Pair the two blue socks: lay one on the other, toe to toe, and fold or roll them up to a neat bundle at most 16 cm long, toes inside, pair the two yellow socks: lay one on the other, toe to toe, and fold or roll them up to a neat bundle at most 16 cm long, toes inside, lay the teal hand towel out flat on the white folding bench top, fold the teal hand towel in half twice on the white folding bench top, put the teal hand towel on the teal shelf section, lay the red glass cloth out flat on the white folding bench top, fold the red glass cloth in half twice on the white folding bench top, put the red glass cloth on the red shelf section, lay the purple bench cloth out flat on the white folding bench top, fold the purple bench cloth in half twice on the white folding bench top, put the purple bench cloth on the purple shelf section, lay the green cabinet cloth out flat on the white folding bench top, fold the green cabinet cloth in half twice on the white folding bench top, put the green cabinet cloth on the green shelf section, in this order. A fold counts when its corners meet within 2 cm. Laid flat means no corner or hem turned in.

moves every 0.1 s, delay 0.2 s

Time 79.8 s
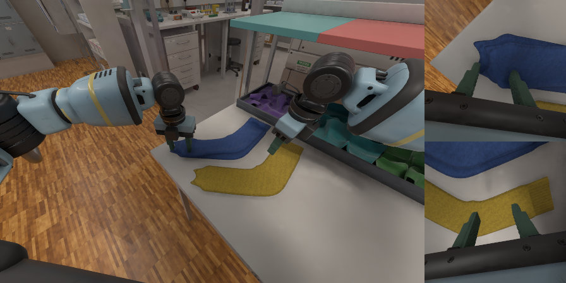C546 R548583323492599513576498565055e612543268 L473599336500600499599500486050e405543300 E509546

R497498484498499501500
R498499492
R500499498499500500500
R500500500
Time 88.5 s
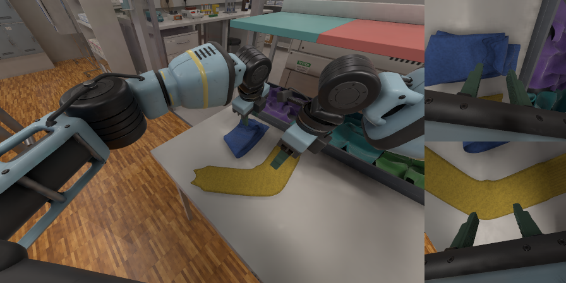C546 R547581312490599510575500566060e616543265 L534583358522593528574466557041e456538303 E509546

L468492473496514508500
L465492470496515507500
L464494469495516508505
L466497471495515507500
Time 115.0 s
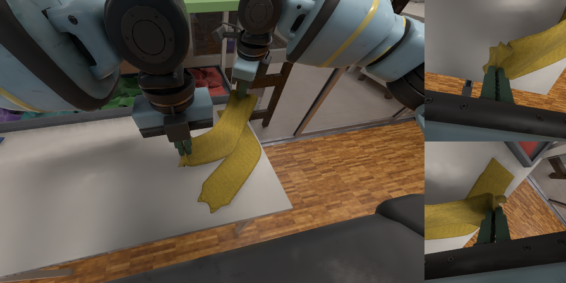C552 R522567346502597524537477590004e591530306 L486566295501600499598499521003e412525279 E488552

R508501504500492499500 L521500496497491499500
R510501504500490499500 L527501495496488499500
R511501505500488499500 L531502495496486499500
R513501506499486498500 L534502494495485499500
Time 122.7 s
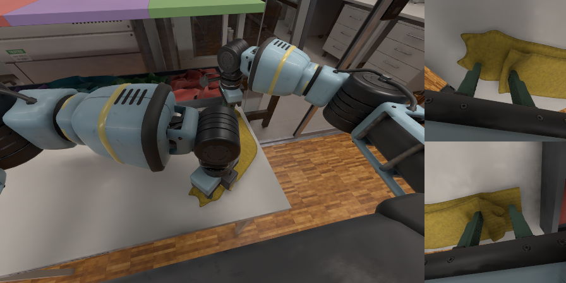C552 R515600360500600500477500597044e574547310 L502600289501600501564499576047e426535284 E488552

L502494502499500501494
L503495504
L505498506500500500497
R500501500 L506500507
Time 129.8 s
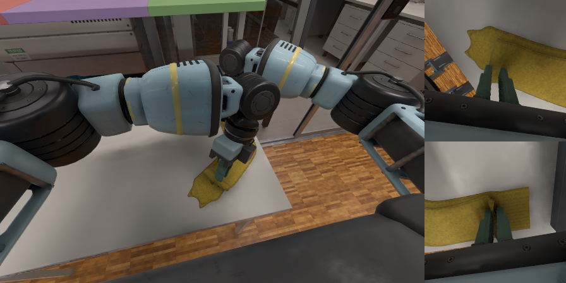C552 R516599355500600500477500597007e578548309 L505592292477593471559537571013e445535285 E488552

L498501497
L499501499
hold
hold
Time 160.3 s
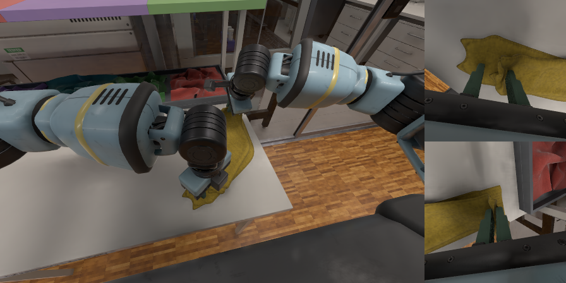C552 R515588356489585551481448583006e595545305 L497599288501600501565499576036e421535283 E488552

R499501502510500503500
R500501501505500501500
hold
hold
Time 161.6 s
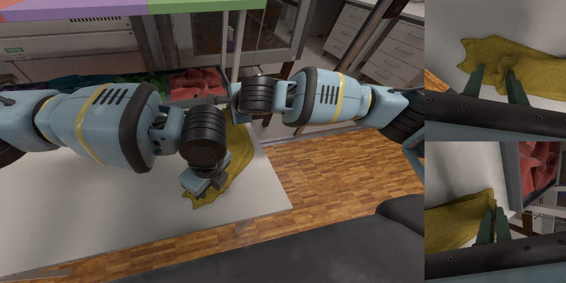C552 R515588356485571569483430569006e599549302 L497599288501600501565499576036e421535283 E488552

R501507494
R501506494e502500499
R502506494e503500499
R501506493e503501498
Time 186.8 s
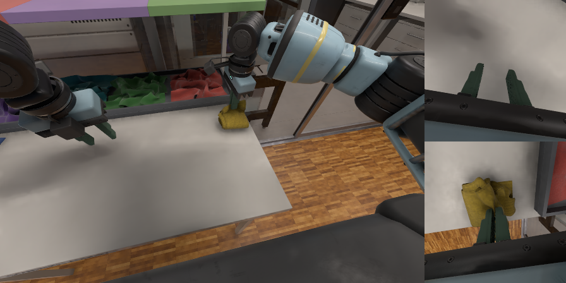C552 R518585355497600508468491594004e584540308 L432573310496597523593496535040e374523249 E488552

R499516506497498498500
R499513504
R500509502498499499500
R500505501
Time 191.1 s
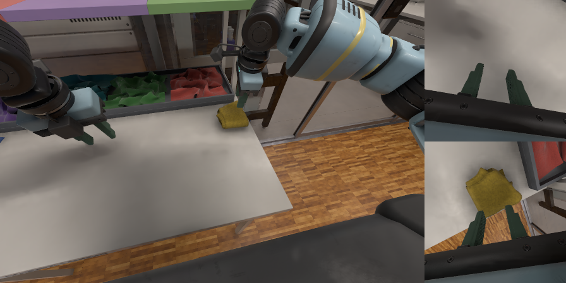C552 R522575350495597524498476597035e594536305 L432572309496597523593496535040e374523249 E488552

hold
B500501500
B500504500
R500500500 B500508500
B500511500
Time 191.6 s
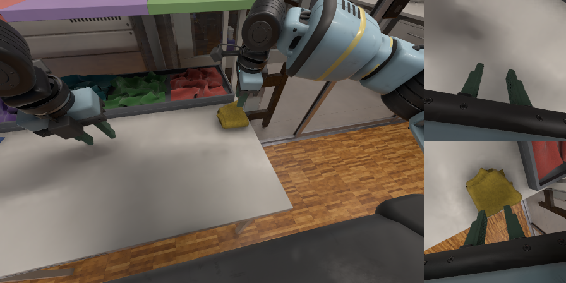C552 R522575350495597524498475597030e594536305 L432572309496597523593496535040e374523249 E488552

B501515500
B501519500
B501522500
B501525500
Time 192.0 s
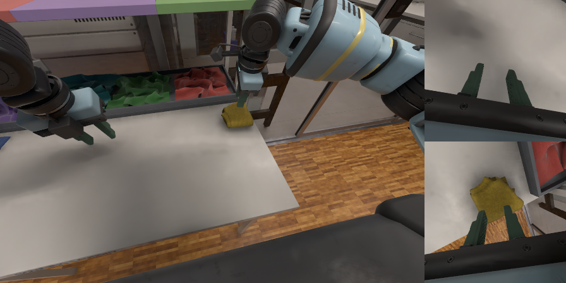C552 R522575350495597524498475597030e594536305 L432572309496597523593496535040e375523249 E488552

B501528500
B500531499
B500533499
B501535500
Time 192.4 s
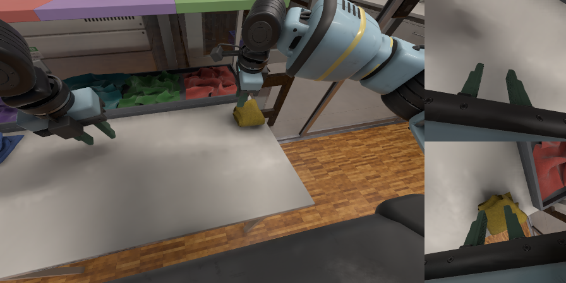C552 R522575350495597524498476597030e595536305 L432572309496597523593496535040e376523249 E488552

B501536500
B501537499
B501538499
B501539500
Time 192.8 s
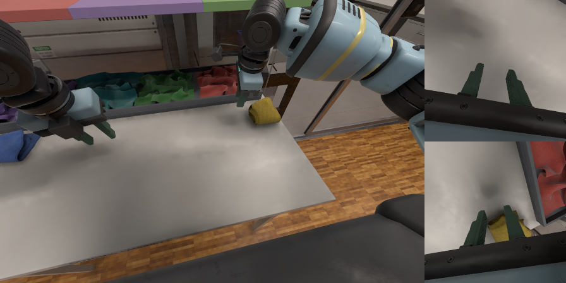C552 R522575350495597524498476597030e596536305 L432572309496597523593496535040e376523249 E488552

B501539500
B501539500
B501538499
B501536499
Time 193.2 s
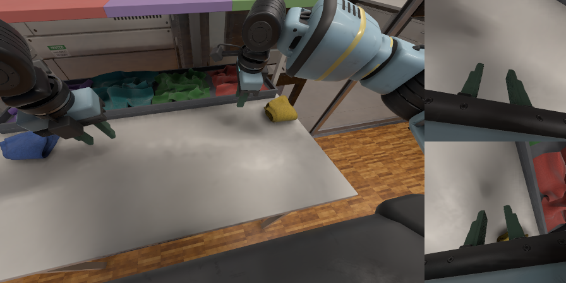C552 R522575350495597524498475597030e596536306 L432572309496597523593496535040e377523249 E488552

B501535500
B501533500
B501531500
B501529500
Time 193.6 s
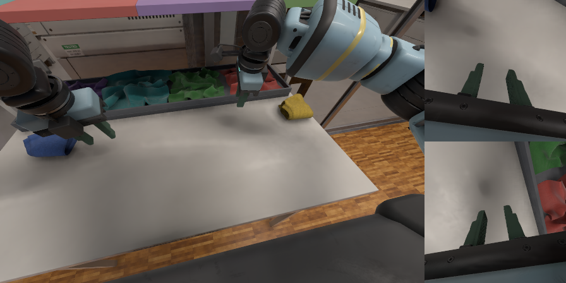C552 R522575350495597524498475597030e596536305 L432572309496597523593496535040e376523249 E488552

B501526500
B501522499
B500519499
B500516500
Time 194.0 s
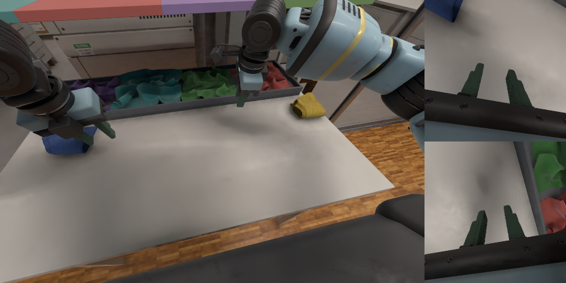C552 R522575350496597524498475597030e595536305 L432572310496597523594496535040e376523249 E488552

B500512500
B501508500
B500504500
hold
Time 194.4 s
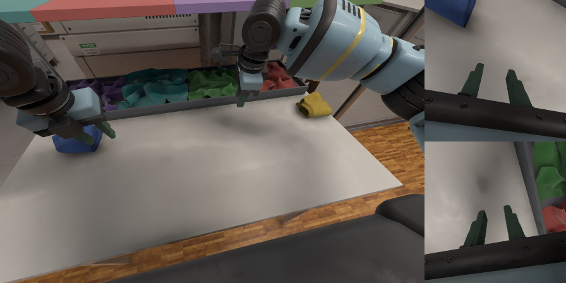C552 R522575350496597524498475597030e595536305 L432572310496597523593496535040e375523249 E488552

hold
hold
hold
hold
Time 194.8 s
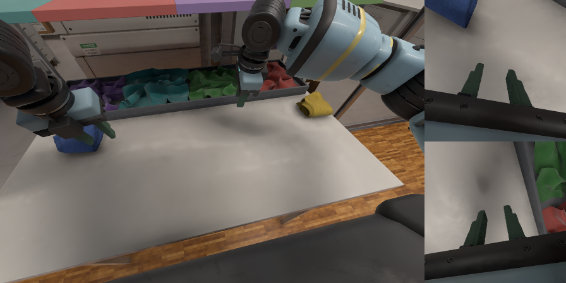C552 R522575350495597524498475597030e594536305 L432572310496597523593496535040e374523249 E488552

hold
E503498
E518483
E543460
E563440
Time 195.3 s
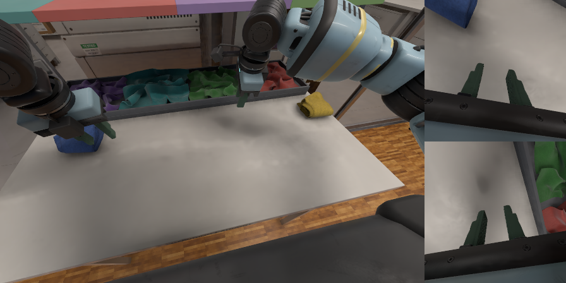C552 R523575350496597524499475597030e594536304 L433572310496597523594496535040e375523250 E489551

E566438
E547456
hold
hold
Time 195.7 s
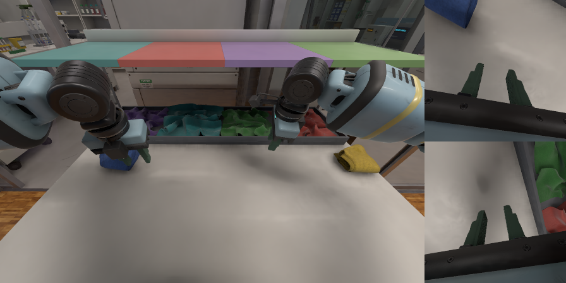C539 R550580338501597525522475594030e609541277 L454577321501597523599496511040e383527276 E503538

hold
hold
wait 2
R497500502500501500500 L500501503500501500500
R494501505501502501500 L501501508501503501500
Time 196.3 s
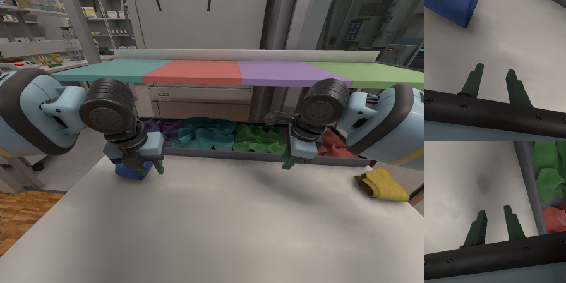C536 R556581335503597525527475593030e612542271 L459578323503597523600496506040e386529282 E506535

R488502510502504502500 L501502514502506502500
R484503513503507502505 L501504520503508503503
R479503517504509503500 L501505526503511504500
R475504520505509503500 L501505529504513504497
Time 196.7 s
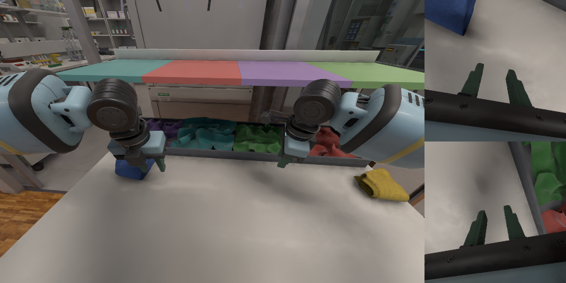C536 R553581338502596526532474591030e610542272 L459579327502597525600498500040e387529283 E506535

R472505523505510504497 L502506533505514505500
R470505525505512504500 L502506536505515505495e513502509
R469505525506512504500 L503507537505515505500e514501509
R468505525506512504500 L503507539506516505500e514503509
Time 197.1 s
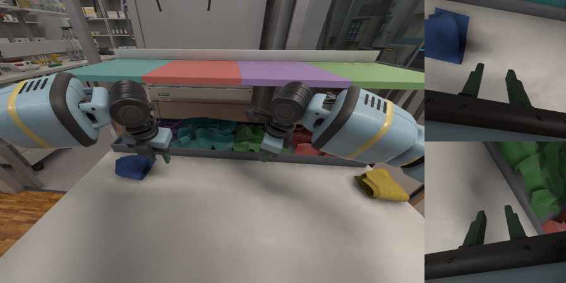C536 R542583347502595532547471583032e600544278 L460581341501595530598505480037e391531287 E506535

R469505525506512504500 L503507538505516505500e514506509
R469505526506512505500 L502505537505515505500e514504508
R472505523505511504505 L502506534505514505500
R475504521505510504500 L503505532505513504503
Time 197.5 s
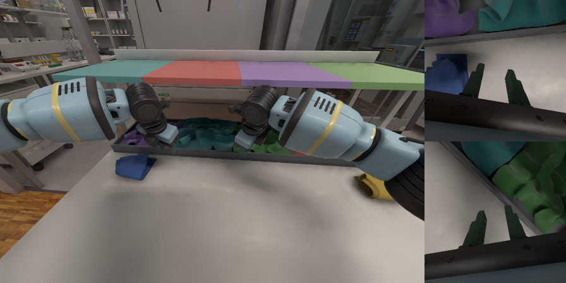C536 R528586358503592540563467571032e586545284 L461585357502593536590514459037e397533291 E506535

R478502518505509503497 L503504527504512503500
R482502515504507502500 L502503522504510503495
R487501510503505502500e482497502 L502503516503506502500
R492501507 L501502510502503501500
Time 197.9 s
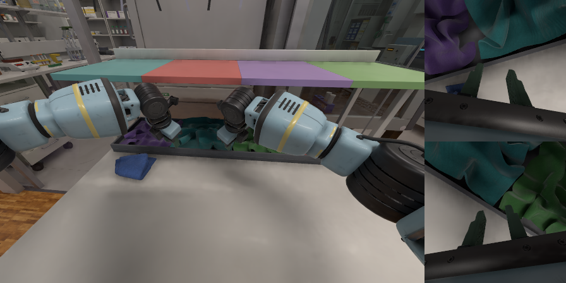C536 R518587367504589545574467559034e572546287 L462586370504591541579522443040e403535294 E506535

R497500504501501501500 L501500505501502501500
hold
hold
hold
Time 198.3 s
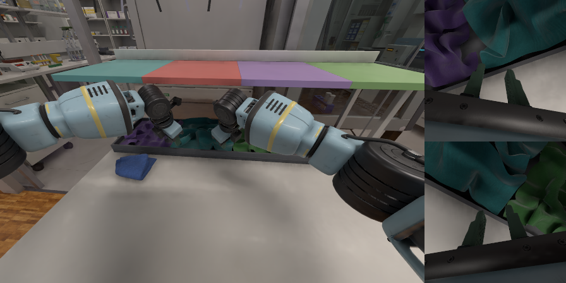C536 R515588369505588547577467555034e566546288 L463587374504590543576525440035e406536295 E506535

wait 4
R501500500500502501500 L500500500500499499500
R500501500500504502500 L500501501500497498503
R500502501501507503500 L500502501500495497500
R499503502501510505503 L500502502500493496495
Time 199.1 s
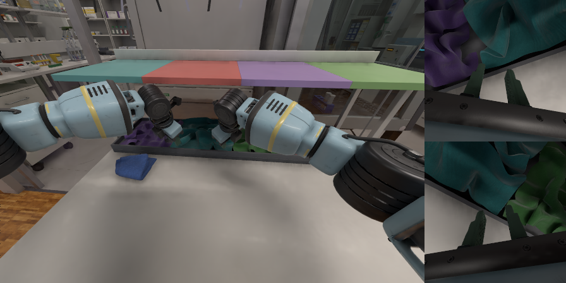C536 R515588369505588547577467554034e566546288 L463587374504590543576525440035e406536295 E506535

R499503503501513507500 L499503503500490495500
R499503504501515508497 L499504504500489494495
R499503505501516509500 L499504505501488493500
R499504505502516509500 L499504505501487493500
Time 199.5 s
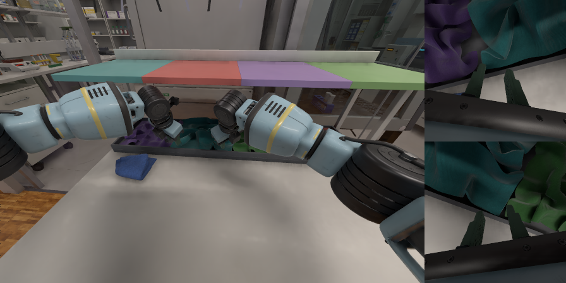C536 R515589370505588547586473542037e565548288 L463588375505590543584520449033e406537295 E506535

R499505504502516509500 L498505505500487493500
R499505504501516508500 L499505505500488494500e501501500
R499505504501515508500 L499504504500489494503
R499505504501513507500e496501500 L499504504500490495500
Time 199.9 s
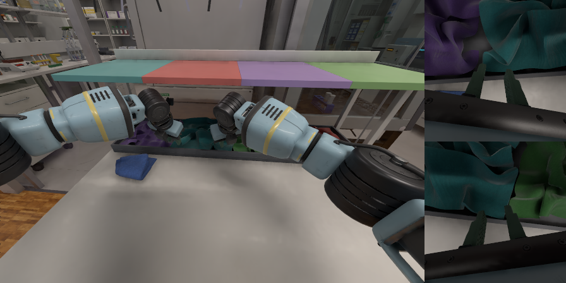C536 R515590372504588548597484520032e563550288 L462590377505589545593512466032e406539296 E506535

R500504503501511505503 L499504504500492496495
R500504503501508504500 L500505503500494497500
R500505503500505503495 L500505502500496498500
R500506502499503501500 L500505502500497499500
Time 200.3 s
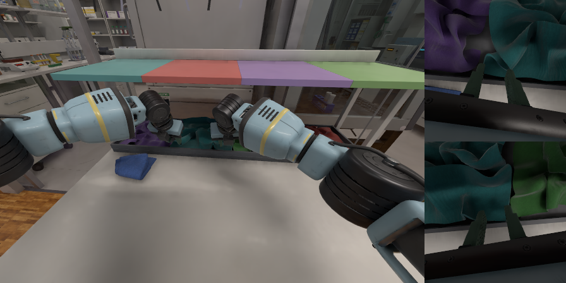C536 R515592374505588548600494500035e561550288 L462592378505589546598504480032e407540296 E506535

R500506501499502501500 L500506501498498499500
R500507501499502501500 L500507501497498499500
R500507501498502501500 L501507501497498500500
R500507501497502501500 L500507501496498500500
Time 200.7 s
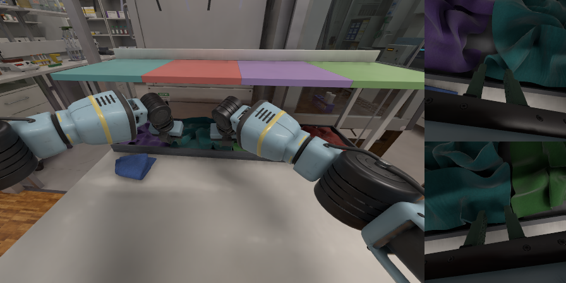C536 R515594374506588547600497494030e559551288 L461594379505589545599502485031e408541296 E506535

R501506501497501501500 L500507500496499499500
R500506501497501501500 L500507500496499499500
R500505501498501501500 L500506500496499500500
R500505501498501501500 L500505500497499500500
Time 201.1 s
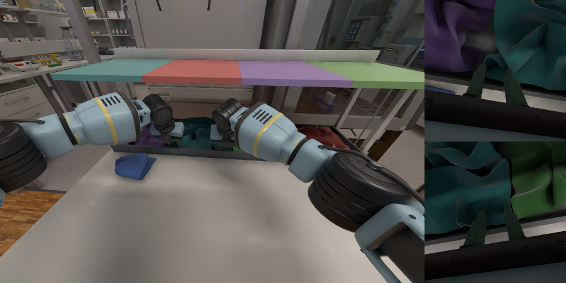C536 R515597375505590544600499491030e556552288 L462597380505592540599500488031e410543297 E506535

R500504500 L500503500498499500500
R499503500499500500500 L500502500
L500502501499500500500
hold
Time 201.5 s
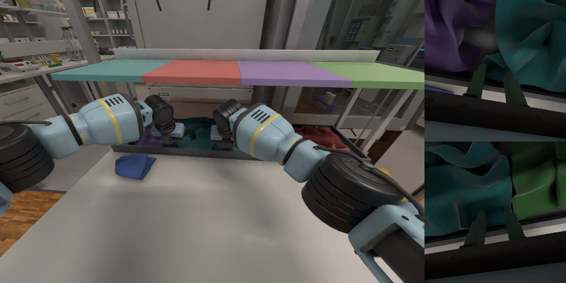C536 R515599375505591541599500490030e554552288 L462599380505593536599499489031e412544298 E506535

L500502500
hold
hold
R500503500 L500503500
R500504500
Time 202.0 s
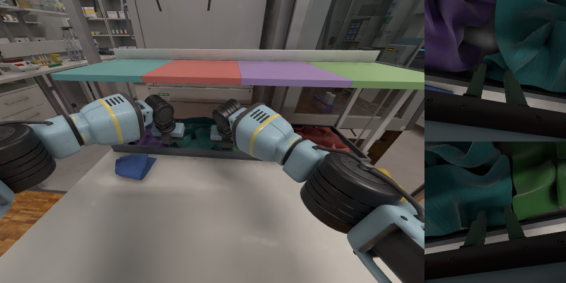C536 R515599375505591541599499490030e553552288 L462599380505593535599499489031e413544298 E506535

R500505500 L500504500
R500506500 L500505500
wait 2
R499507501499500500494 L501506500499500500494
R498508501499500500490 L502506500499500500490
L502507501
R499508501499500500493 L501507501499500501492
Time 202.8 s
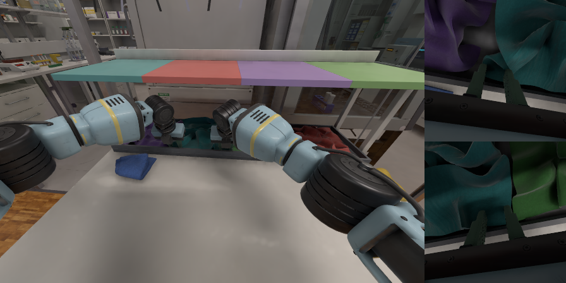C536 R515599376505591541599500490028e553552288 L462599380505593536599499489026e413544298 E506535

R498508501 L502507500
R498507501499500500493 L501507500499500500495
R497507501 L502507500
R497507501499500500497 L502507500499500500496
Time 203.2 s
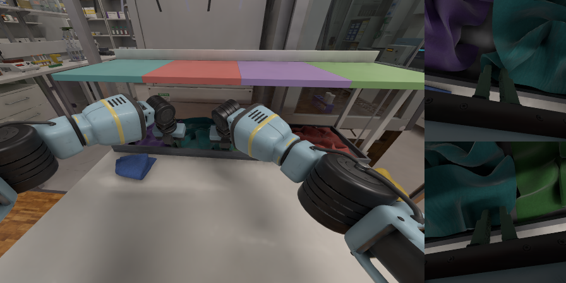C536 R514599376504591541599500490016e552552288 L462599380504593536599499489015e414544299 E506535

R496507501
R497507501 L502507500
R497507501
R497507501 L502507500
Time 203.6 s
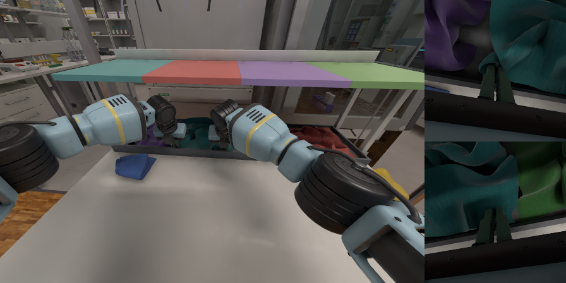C536 R513599376505591541599499490006e550552288 L463599380505593536599499489005e414544299 E506535

R497508501 L502507500
hold
hold
hold
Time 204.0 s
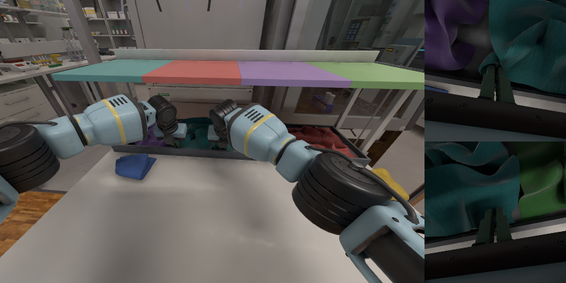C536 R512599376505591541599499490006e549552288 L464599380505593536599499489005e414544299 E506535

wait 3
R499506500501500500500 L501505501501500500500
R499503500502500500500 L501503501503500500500
R499499501503500500495 L500499501505500500500
R500495500504500500500 L500494501506500500495e491493497
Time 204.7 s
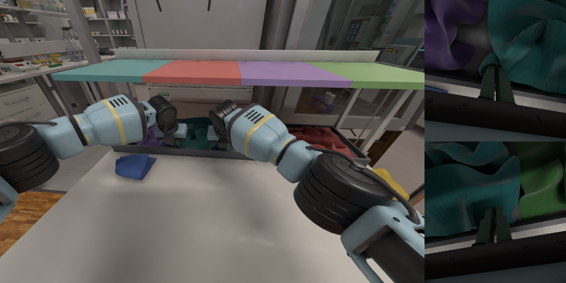C536 R512599376505591542599499490006e550552288 L464599380505593537599499489005e414544299 E506535

R501490499505500500500 L500490501507500500500
R502485499505500500500 L500486499507500500500
R500484498504500500500 L500485498506500500500
R500485496503500500500e511491500 L500485497504500499500
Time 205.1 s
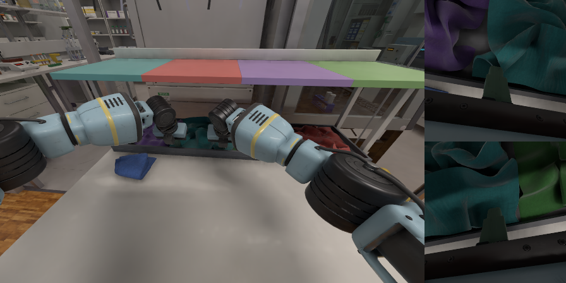C536 R512595375505588548599500489000e555552288 L464595379505589545599500489000e410541297 E506535

R501484492 L499484493502500499500
R502482486 L499481488
R501481478 L499481481
R501478473499500500500 L499478476499500500500
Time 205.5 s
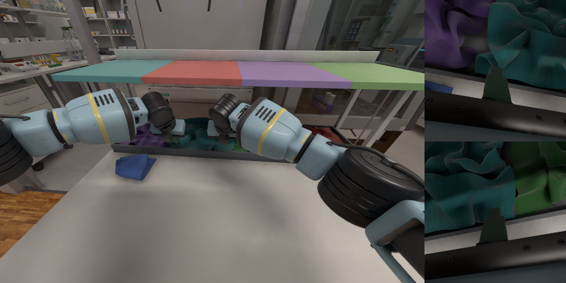C536 R513589373505586551599500490000e561550288 L464589377505586550599500489000e406539296 E506535

R501477470 L498476473
R501478470498500500500 L498477472498500501500
R501477470497500500500 L498477472
R501476469497500500500e513487498 L498477470497500500500e488485490
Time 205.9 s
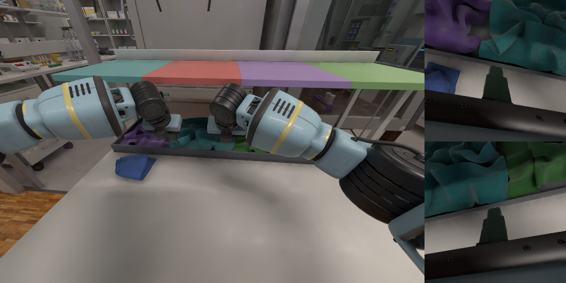C536 R513580361505586550599500490000e570547288 L463580367505587549599500489000e400534293 E506535

R501475466496500500500e512485498 L497475468496500500500e489483490
R501474463495500500500e510486498 L496473466495500501500e489484490
R500473463494500501500e508487498 L496474464494500501500e490486490
R501474466494500501500e507481497 L496475465494500501500e491486490
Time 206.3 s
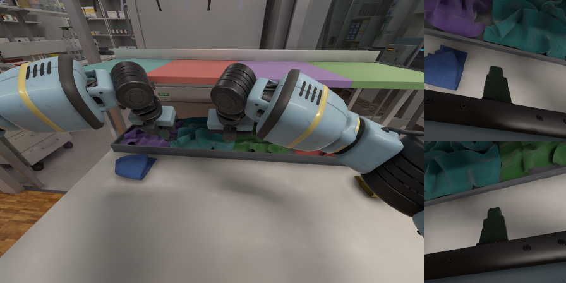C536 R513569347505588546599500490000e576542287 L462569353505589546599500489000e395528288 E506535

R501478469495500500500e508473495 L497477468494500500500e493488491
R500481473495500500500e508469493 L498480473495500500500e495489493
R500486480e506476494 L498486479496500501500
R500490487497500500500e503485496 L499491487
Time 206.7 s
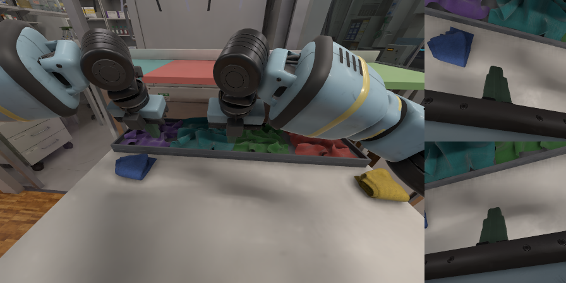C536 R514559333504591540599500490000e580534285 L461558339504592539599500489000e391522284 E506535

R500497494e501494498 L499497494498500500500
R500499499
hold
hold
